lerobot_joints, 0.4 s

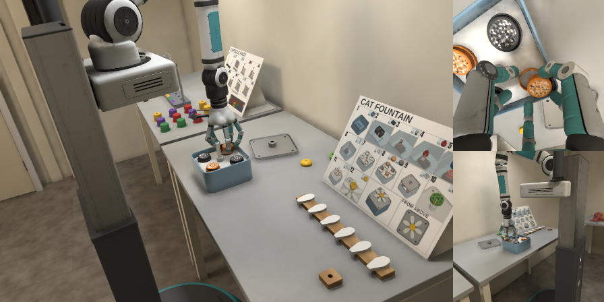R joints -22 56 127 1 -3 17, 367 123 104, 0 0 -100, 100 6 0, 65, tips 0 -37 147, 35 -12 146, 28 38 147, -22 30 146, -36 -12 147. Torso joints 930. Base. Camera -122 -983 686, 36 82 -45, 87 -46 -14
{"j1.pos": -21.8, "j2.pos": 56.1, "j3.pos": 127.2, "j4.pos": 0.9, "j5.pos": -3.2, "j6.pos": 17.1, "grip.pos": 41, "thumb_x.pos": 0.0, "thumb_y.pos": -37.4, "thumb_z.pos": 146.9, "index_x.pos": 35.4, "index_y.pos": -11.6, "index_z.pos": 146.3, "middle_x.pos": 27.7, "middle_y.pos": 37.8, "middle_z.pos": 146.7, "ring_x.pos": -21.9, "ring_y.pos": 30.2, "ring_z.pos": 146.3, "little_x.pos": -35.8, "little_y.pos": -11.7, "little_z.pos": 146.8, "t1.pos": 930.5, "forward.pos": 0.0, "left.pos": 0.0, "turn_left.pos": 0.0}

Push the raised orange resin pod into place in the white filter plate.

{"j1.pos": -21.5, "j2.pos": 57.4, "j3.pos": 127.3, "j4.pos": 0.3, "j5.pos": -4.7, "j6.pos": 17.4, "grip.pos": 41, "thumb_x.pos": 0.0, "thumb_y.pos": -37.3, "thumb_z.pos": 146.9, "index_x.pos": 35.2, "index_y.pos": -11.9, "index_z.pos": 146.7, "middle_x.pos": 28.0, "middle_y.pos": 38.2, "middle_z.pos": 146.7, "ring_x.pos": -22.0, "ring_y.pos": 30.0, "ring_z.pos": 146.7, "little_x.pos": -35.4, "little_y.pos": -11.9, "little_z.pos": 146.7, "t1.pos": 930.5, "forward.pos": 0.0, "left.pos": 0.1, "turn_left.pos": 0.0}
